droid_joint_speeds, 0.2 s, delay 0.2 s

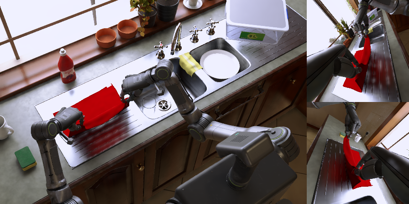R joints 49 -1 94 39 -97 -25, 702 11 297, 11 19 -97, 48 85 22, 0, tips 17 56 146, 19 73 149, 8 54 75, -12 51 66, -26 50 60. L joints 40 35 94 74 -90 -31, 694 267 297, 11 -20 -97, -47 85 -23, 0, tips 18 -55 146, 19 -73 149, 8 -54 74, -12 -51 67, -26 -50 61. Torso joints 746. Camera -178 517 1675, 47 -35 -81, -56 -83 4

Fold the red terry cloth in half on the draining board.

[0.18, 0.03, -0.66, -0.12, 0.45, -0.10, 1.00, 0.000, 0.000, 0.000, 0.000, 0.000, 0.000, 0.000, 0.000, 0.000, 0.000, 0.000, 0.000, 0.000, 0.000, 0.000, 0.16, -0.16, -0.51, -0.31, 0.17, -0.16, 1.00, 0.000, 0.000, 0.000, 0.000, 0.000, 0.000, 0.000, 0.000, 0.000, 0.000, 0.000, 0.000, 0.000, 0.000, 0.000, 0.000]
